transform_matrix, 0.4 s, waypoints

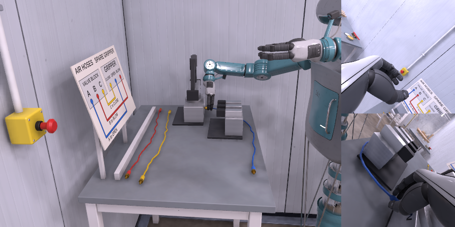R 522 -422 936, 6 -1 -100, 15 99 0, 15, tips 17 33 124, 21 63 125, 5 63 125. L 465 298 1363, 79 -61 -6, -61 -79 4, 26, tips 15 -26 124, 21 -67 125, 4 -67 125. Base. Camera 735 1157 1520, 0 -93 -36, -100 2 -5
right matrix: -0.987 0.150 0.057 0.522 0.149 0.989 -0.010 -0.422 -0.058 -0.002 -0.998 0.936; gripper: 0.015; thumb: 0.017 0.033 0.124; index: 0.021 0.063 0.125; middle: 0.005 0.063 0.125
left matrix: 0.071 -0.608 0.791 0.465 -0.001 -0.793 -0.609 0.298 0.997 0.043 -0.057 1.363; gripper: 0.026; thumb: 0.015 -0.026 0.124; index: 0.021 -0.067 0.125; middle: 0.004 -0.067 0.125
base: 0.000 0.000 0.000

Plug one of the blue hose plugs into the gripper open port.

right matrix: -0.988 0.147 0.053 0.518 0.147 0.989 -0.010 -0.421 -0.054 -0.002 -0.999 0.935; gripper: 0.013; thumb: 0.016 0.033 0.124; index: 0.021 0.062 0.125; middle: 0.004 0.062 0.125
left matrix: 0.071 -0.608 0.791 0.464 -0.001 -0.793 -0.609 0.298 0.997 0.043 -0.057 1.363; thumb: 0.015 -0.027 0.124; index: 0.021 -0.067 0.126
